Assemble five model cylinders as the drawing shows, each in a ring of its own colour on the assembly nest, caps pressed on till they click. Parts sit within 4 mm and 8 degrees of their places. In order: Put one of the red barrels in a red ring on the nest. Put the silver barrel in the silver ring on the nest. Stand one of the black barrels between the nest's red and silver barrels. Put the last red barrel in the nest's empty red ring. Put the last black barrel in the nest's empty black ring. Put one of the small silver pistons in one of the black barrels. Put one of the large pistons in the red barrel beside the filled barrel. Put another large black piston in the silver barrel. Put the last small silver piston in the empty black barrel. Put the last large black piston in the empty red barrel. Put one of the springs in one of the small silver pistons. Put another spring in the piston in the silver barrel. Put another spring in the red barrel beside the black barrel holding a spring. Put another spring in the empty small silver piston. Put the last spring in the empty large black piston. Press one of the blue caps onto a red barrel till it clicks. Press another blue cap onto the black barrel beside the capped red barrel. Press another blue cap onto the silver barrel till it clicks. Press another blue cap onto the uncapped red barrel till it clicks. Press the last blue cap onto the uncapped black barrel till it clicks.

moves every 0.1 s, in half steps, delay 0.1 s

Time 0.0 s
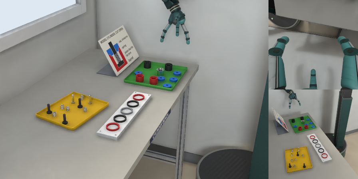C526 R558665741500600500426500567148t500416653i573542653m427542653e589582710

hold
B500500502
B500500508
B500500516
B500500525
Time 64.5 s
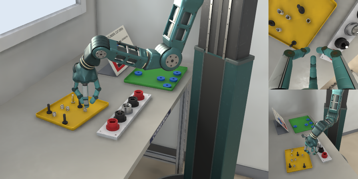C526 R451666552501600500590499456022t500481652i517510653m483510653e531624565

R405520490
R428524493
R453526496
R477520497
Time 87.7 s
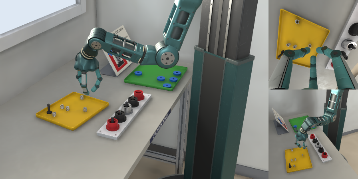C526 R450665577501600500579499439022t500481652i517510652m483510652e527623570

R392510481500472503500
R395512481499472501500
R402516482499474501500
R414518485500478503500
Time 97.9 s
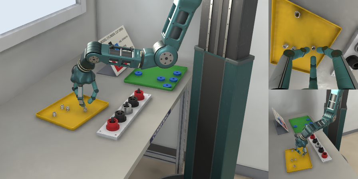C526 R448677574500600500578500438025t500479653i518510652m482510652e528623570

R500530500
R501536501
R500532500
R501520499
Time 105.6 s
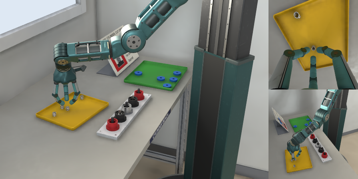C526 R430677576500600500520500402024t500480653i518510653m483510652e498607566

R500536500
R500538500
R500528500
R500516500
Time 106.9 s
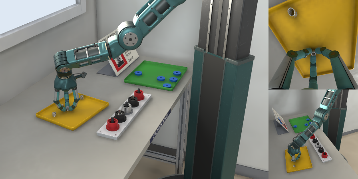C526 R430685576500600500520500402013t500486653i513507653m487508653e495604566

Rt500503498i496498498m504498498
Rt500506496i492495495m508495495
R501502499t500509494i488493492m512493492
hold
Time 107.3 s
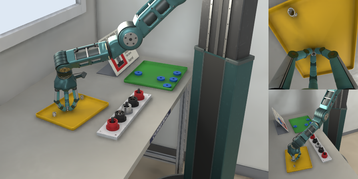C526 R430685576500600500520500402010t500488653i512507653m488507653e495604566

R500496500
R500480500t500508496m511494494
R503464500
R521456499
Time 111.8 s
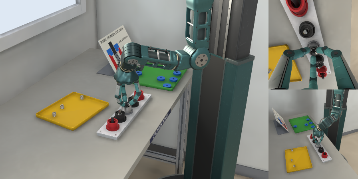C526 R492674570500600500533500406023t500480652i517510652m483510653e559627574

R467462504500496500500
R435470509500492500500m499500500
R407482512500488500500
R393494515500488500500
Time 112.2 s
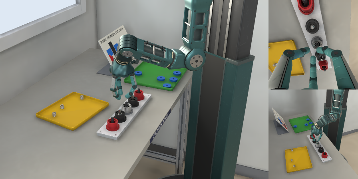C526 R485667571500600500536500407024t500480652i517510652m483510653e552627572

R387504517500488500500
R388510516500486500500
R388512516501486501500
R390516515500486503500
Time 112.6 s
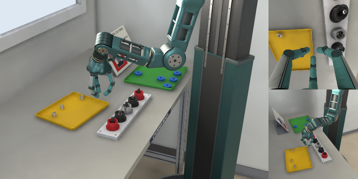C526 R462667574501600500545499410024t500480652i517510652m482510653e533625569

R388520513500488503500
R390524515500488503500
R398526515500488503500
R412528512500490503500
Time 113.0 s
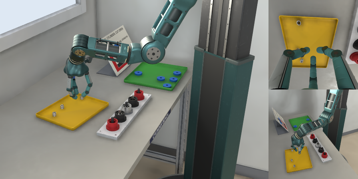C526 R439671578501600500553499415024t500480652i517510652m482510653e513617569

R434528507500492503500
R456526504500494503500
R479518501
hold
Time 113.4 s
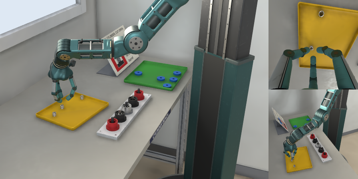C526 R424676580501600500558499419024t500480652i517510652m482510653e499608569

hold
hold
R501518499
R499536499
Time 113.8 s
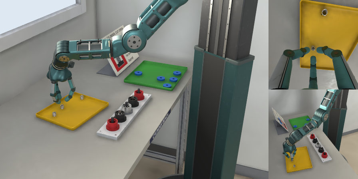C526 R424677580500600500558500419024t500480652i517510652m482510653e499608569

R499538499
R499528499
R500516500
hold
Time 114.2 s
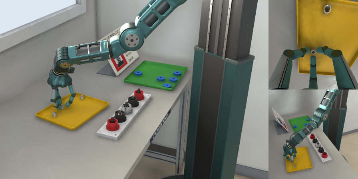C526 R423684580500600500558500419024t500480652i517510652m482510653e496606569

hold
hold
Rt500502500i498499500m503498500
R500502500t500505500i496498500m505497500
hold
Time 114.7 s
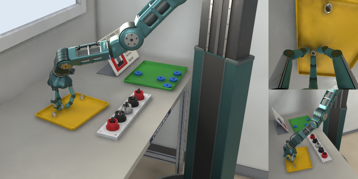C526 R423685580500600500558500419024t500480652i517510652m483510653e496606569

Rt500505500i496498500m505497499
Rt500505500i496498500m505497499
Ri496498500m505497500
Rt500501499i499499499m501499499
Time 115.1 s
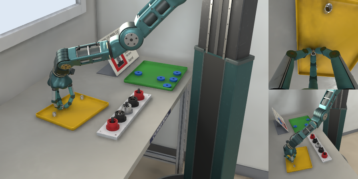C526 R423685580500600500558500419013t500486653i513508653m488507653e496605569

Rt500504498i495497497m505497497
Rt500507496i491495495m509495494
Rt500509496i489494494m511494493
R500498500
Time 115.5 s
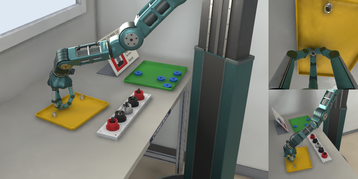C526 R423685580500600500558500419011t500486652i512507652m489507652e496605569

R500480500
R503464497t500508496m510494495
R516458487
R535462476
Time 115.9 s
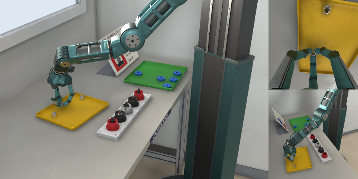C526 R423681580500600500558500419010t500487652i512507652m489506652e498607569

R555464462
R569468450
R579472443
R582474440
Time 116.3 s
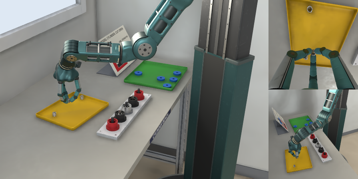C526 R433674573499600500558500419010t500487652i512507652m489506652e510615567

R583478439
R583482439
R585484440
R583486439
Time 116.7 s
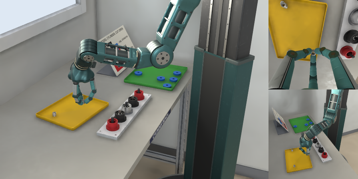C526 R451669560499600500558500419010t500487652i512507652m489506652e524622564

R585488437
R582492440
R575498447
R563504453
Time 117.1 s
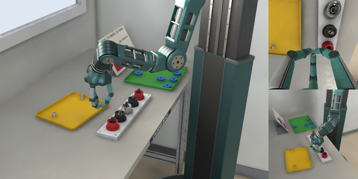C526 R468666547499600500558500419010t500487652i512507652m489506652e535625563

R547510464
R531514477
R516510490
R504504496
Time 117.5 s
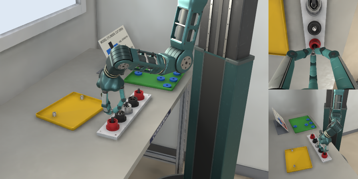C526 R479668540499600500558500419010t500487652i512507652m489506652e541626563

hold
hold
R499508499
R499518499
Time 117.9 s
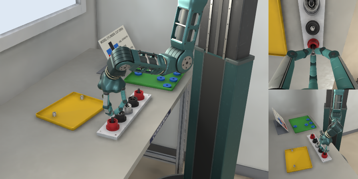C526 R479668539500600500558500419010t500487652i512507652m489506652e541626563

R500522500
R501522501
R500524500i491494495m509493494
R500524500
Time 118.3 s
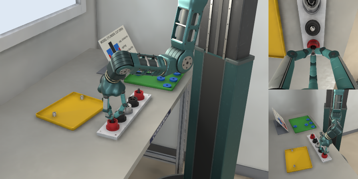C526 R479672539500600500558500419010t500487652i512507652m489506652e541626564

R500516500
Ri491494495m509493495
Ri491494495m509493495
Ri491494495m509493495
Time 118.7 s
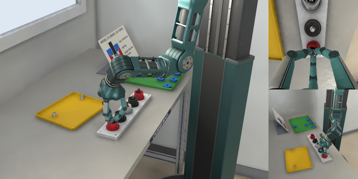C526 R479676539500600500558500419010t500487652i512507652m489506652e542626564

Rt500506497i494495496m507495496
R500498500t500502499i498498499m502498499
Rt500499500i501500500m499500500
R500498500t500499500i501501500m499501500
R500498500t500498500i502501500m498501500
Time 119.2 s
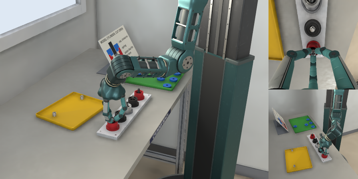C526 R479675539500600500558500419013t500486652i513507652m488507652e542626564

Rt500497500i502501500
Rt500495500i504502500m496502500
Rm496502500
hold
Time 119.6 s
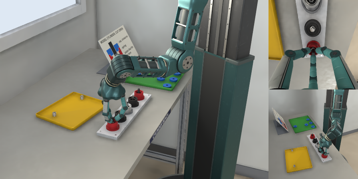C526 R479675539500600500558500419019t500482652i516509652m486508652e542626564

Rm498501500
R500494500
R500488500
R499476501
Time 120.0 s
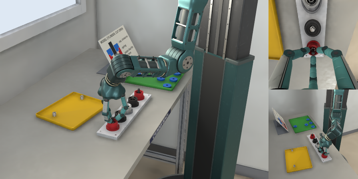C526 R479674539500600500558500419023t500480652i517510652m483510652e542626564

R496464501
R476460510500496500500
R446468520500488500500
R420482533501484499500
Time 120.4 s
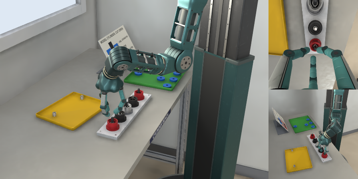C526 R476667540500600500560500420024t500480652i517510652m483510652e540626563

R405494539501482499500
R397502541500480500500
R397508541500480503500
R400512541500480503500
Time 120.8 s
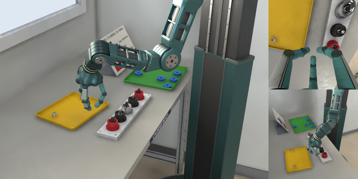C526 R456666549501600500570499429024t500480652i517510652m483510652e529623561

R400516541500480503500
R400520541500480503500
R400524541500480503500
R407526537500482503500
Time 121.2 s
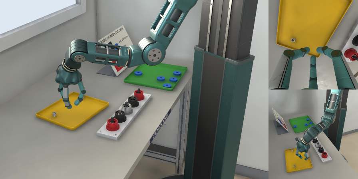C526 R435670558501600500580499439024t500480652i517510652m483510652e515617562

R418528531499484501500
R441528523499488501500
R460526514500492503500
R480518506
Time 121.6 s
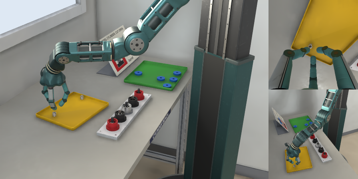C526 R420676564501600499585499448024t500480652i517510652m483510652e500608564

R493508501501498501500
R500502500
hold
hold
R500514500
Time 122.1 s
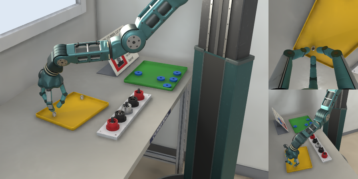C526 R418677565500600500586500449024t500480652i517510652m483510652e497606564

R499530499
R499536499
R500530500
R500520500
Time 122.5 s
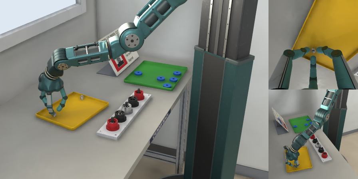C526 R418682564501600500586500449024t500480652i517510652m483510652e495604564

hold
hold
hold
Rt500504500i497498500m503498500
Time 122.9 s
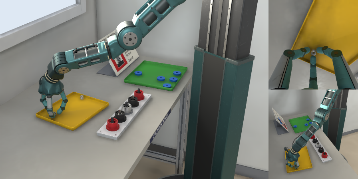C526 R418685564500600500586500449024t500480652i517510652m483510652e494603564

R501502499t500505500i496498500m504498500
Rt500505500
Rt500505500i496498500m504498500
Rt500505500i496498500m504498500
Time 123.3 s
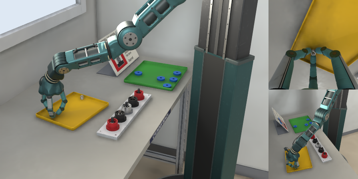C526 R418685564500600500586500449015t500485653i514508652m486508652e494603564

Rt500505500i496498500m504498500
Rt500502499i498499499m503498499
Rt500505497i494496496m507496496
Rt500508495i490494493m511494493
